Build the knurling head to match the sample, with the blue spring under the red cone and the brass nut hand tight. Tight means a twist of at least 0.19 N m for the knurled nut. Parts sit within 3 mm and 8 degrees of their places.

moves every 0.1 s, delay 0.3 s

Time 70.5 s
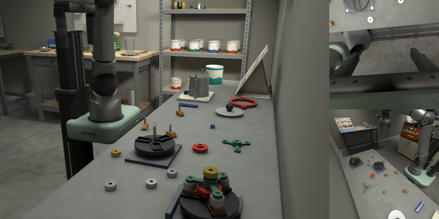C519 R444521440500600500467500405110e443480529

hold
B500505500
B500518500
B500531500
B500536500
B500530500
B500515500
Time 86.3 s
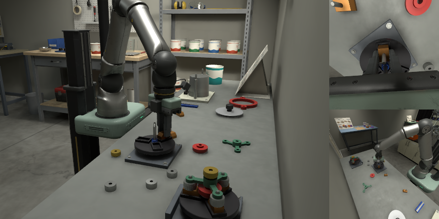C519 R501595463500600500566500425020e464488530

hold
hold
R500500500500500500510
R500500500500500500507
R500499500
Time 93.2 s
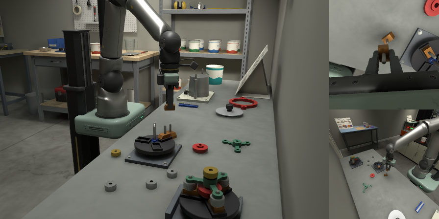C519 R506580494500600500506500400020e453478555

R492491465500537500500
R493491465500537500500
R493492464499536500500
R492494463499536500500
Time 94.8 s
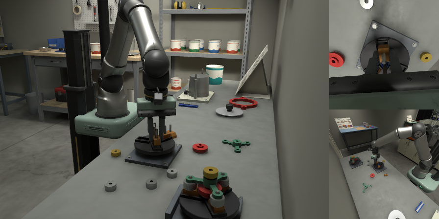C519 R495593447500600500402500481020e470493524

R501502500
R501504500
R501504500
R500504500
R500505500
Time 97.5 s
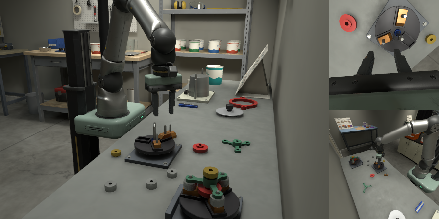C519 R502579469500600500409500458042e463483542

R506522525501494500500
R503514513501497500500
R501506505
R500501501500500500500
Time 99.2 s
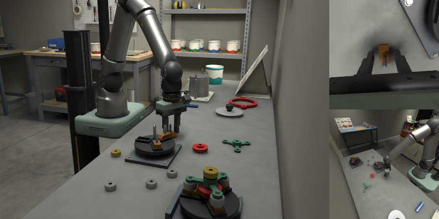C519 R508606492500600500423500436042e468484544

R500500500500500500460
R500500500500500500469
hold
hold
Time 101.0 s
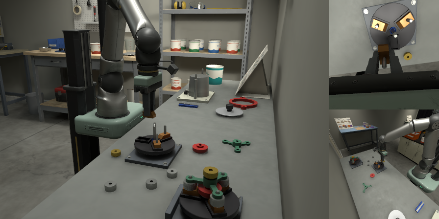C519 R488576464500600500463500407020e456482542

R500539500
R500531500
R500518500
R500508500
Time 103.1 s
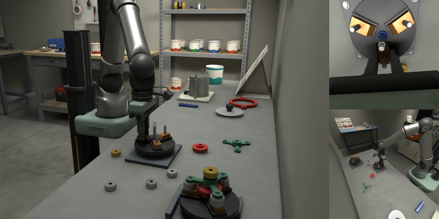C519 R485596459500600500468500405030e460487531

R500466500
R499459499500500500524
R497469492
R494486482
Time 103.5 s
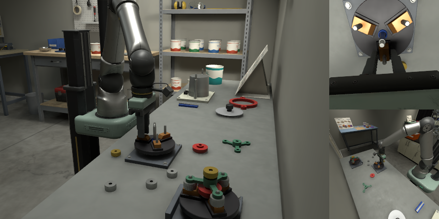C519 R485592459500600500468500405027e459486533

R489502466
R483513454
R482520448
R482521447e500528455
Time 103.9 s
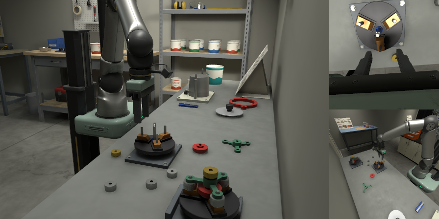C519 R483579456500600500468500405051e457484535

R482523448
R482525449
R484526450
R484526454
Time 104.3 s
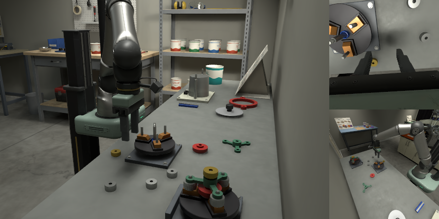C519 R476586434500600500468500405051e459495517

R488522467
R494517480
R498509491
hold
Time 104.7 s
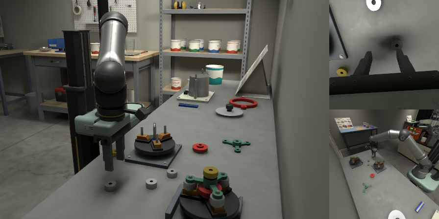C519 R468597412500600501468501405051e458511498

hold
R501506499
R501513499
R501514500
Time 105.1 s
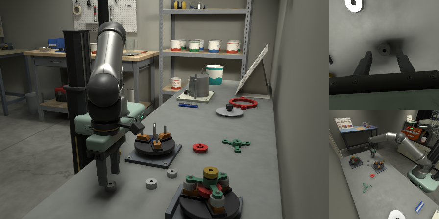C519 R467602407500600500468500405051e457517493

R500511500
R500507500
R500503500
hold
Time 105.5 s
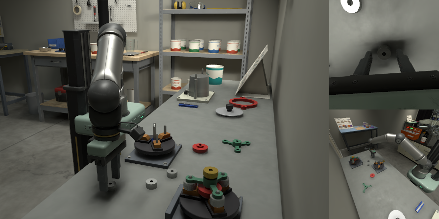C519 R467606407500600500468500405051e457519492

R500500500500500500460
R500500500500500500460
R500500500500500500469
hold
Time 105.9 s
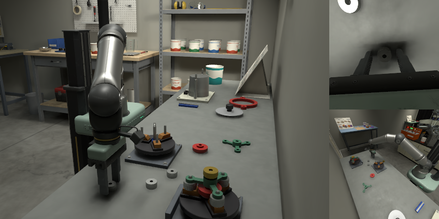C519 R467608407500600500468500405051e457519492

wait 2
R500492501
R501483505
R505473517
R510467529
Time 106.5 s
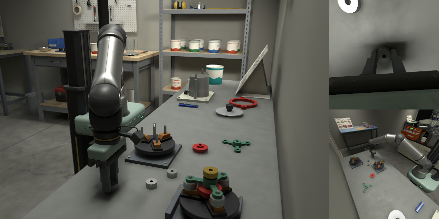C519 R467608407500600500468500405028e457519492

R513467539
R514471545
R515475549
R516479550
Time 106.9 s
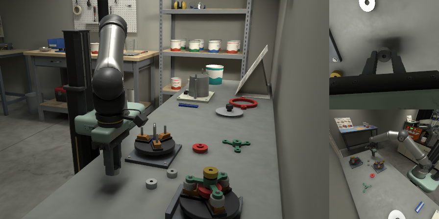C519 R469597414500600499468499405028e458510500

R516483551
R516485551
R515490549
R514497544
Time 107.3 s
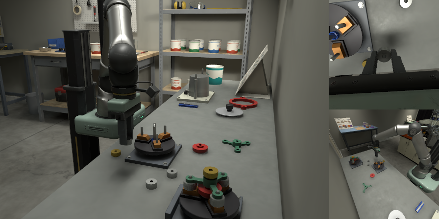C519 R476586435500600499468499405028e458494518

R509503530
R505506515
R502505504
hold
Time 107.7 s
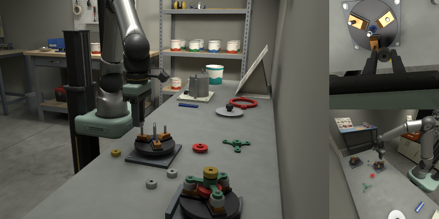C519 R482582456500600499468499405028e456484534

hold
R500499500
hold
R500501500
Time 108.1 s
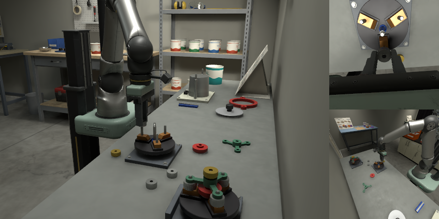C519 R483583460500600500468500405028e456484536

R500504500
R500505500
R500507500
R500512500
R500516500
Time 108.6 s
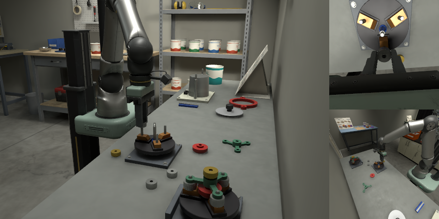C519 R483584460500600500468500405028e456484536

R500515500
R500510500
R500504500
hold
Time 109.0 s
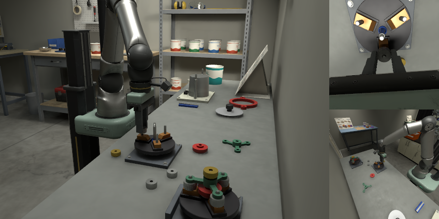C519 R483590460500600500468500405028e457485534

hold
R500500500500500500510
R500500500500500500508
hold
hold
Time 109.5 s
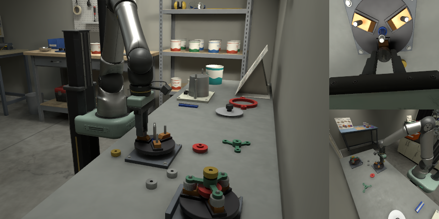C519 R483592460500600500468500405028e458485533

R500498500
R500490500
R500481500
R501472497
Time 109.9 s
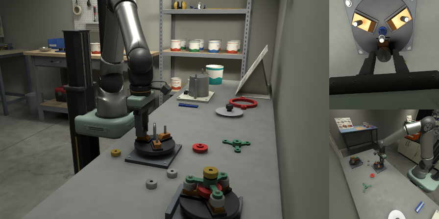C519 R483592460500600500468500405036e458485533

R502468492500500500515
R505480475
R507496458
R509512448
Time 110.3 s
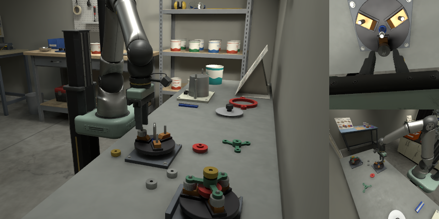C519 R484584459500600500468500405036e456484536

R510520446
R511526445
R510529446
R509531449
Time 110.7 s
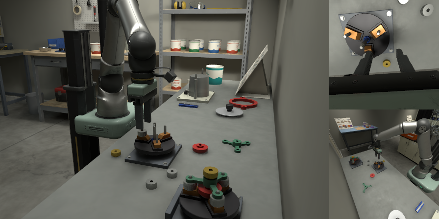C519 R486581443500600500468500405051e461490524

R509532454
R507527467
R504520480
R501510491
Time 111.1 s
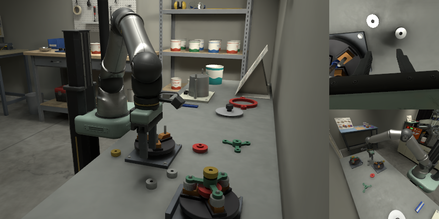C519 R491593420500600500468500405051e467509503

hold
hold
hold
R501507500
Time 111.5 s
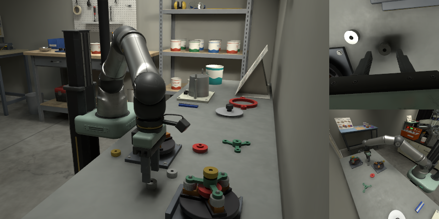C519 R493601410500600500468500405051e469521494

R501513500
R501515499
R500512499
R500507500
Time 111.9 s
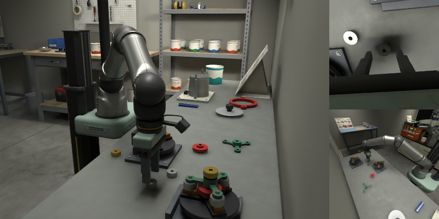C519 R493602410500600500468500405051e469521494

hold
R500500500
R500500500500500501460
R500500500500500501460
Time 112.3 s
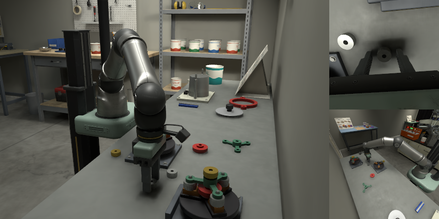C519 R493608410500600500468500405051e469523493

R500500500500500500461
hold
hold
hold
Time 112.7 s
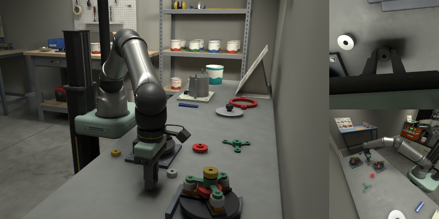C519 R493608410500600500468500405027e470523493

R501493502
R501485507
R501474518
R502467529
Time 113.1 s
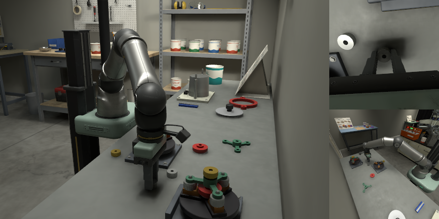C519 R493607410500600500468500405027e469523493

R503463537
R503464541
R503466543
R503471544
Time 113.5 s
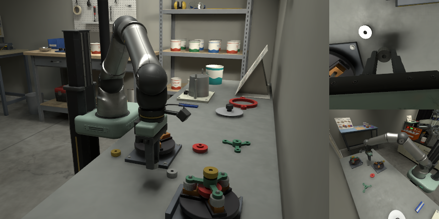C519 R494595419500600499468499405027e469513501

R503483540
R503494533
R502503519
R500508508
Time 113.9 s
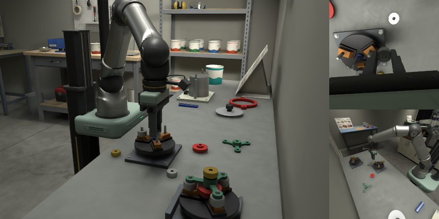C519 R495582438500600499468499405027e466496517

R500507502
hold
hold
hold
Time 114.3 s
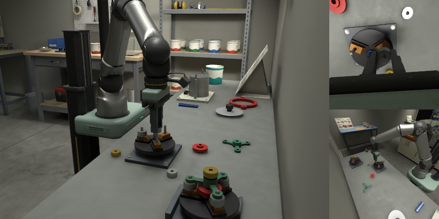C519 R496583445500600500468500405027e465492524

R500501500
R500503500
R500505500
R500507500
R500512500
R500516500
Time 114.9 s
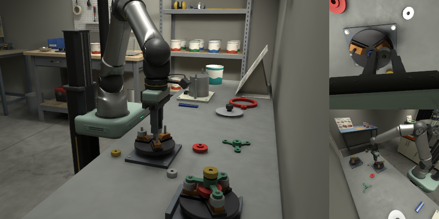C519 R496584445500600500468500405027e465492524

R500514500
R500510500
hold
hold
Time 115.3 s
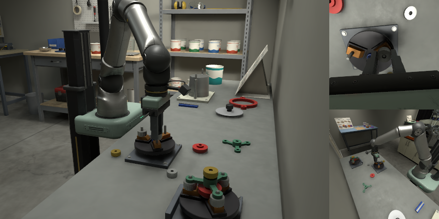C519 R496589445500600500468500405027e466493522

hold
R500500500500500500510
R500500500500500500508
hold
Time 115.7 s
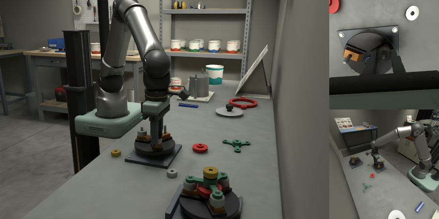C519 R496592445500600500468500405027e466494521

hold
R500496500
R500489500
R500481500
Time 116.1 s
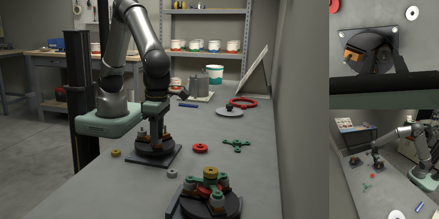C519 R496592445500600500468500405035e466494521

R500474500
R504478492500500500516
R509492481
R515509470
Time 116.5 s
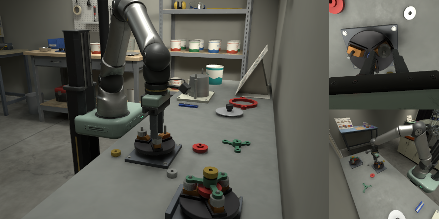C519 R496586445500600500468500405035e465493523

R518520463
R518530462
R515537468
R510534478
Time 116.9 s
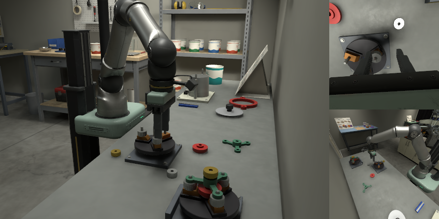C519 R501584436500600500468500405051e468497518

R506526489
R502515496
R500506499
hold
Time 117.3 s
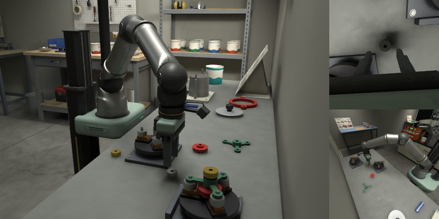C519 R506599423499600500468500405051e474512504

R500500500
hold
R500503500
R501510500
R501514500
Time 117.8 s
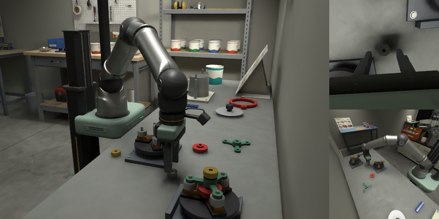C519 R507601423500600500468500405051e475514503

R501513500
R500509500
R500505500
hold
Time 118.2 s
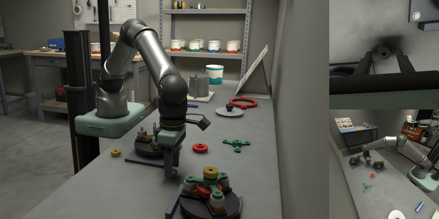C519 R507606423500600500468500405051e475515502

hold
R500500500500500500460
R500500500500500500460
R500500500500500500460
